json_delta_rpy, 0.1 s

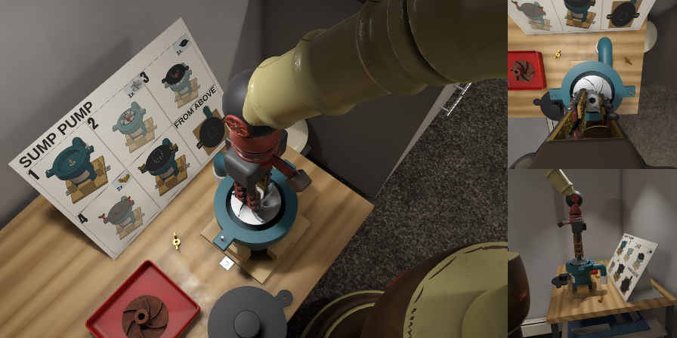R 459 155 206, 0 0 -100, 26 -97 0, 24. Camera 208 336 942, 36 -25 -90, -59 -81 -1

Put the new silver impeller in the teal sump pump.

{"arm": {"position": {"x": -0.7, "y": -0.3, "z": -2.7}, "grip": 0.07}}
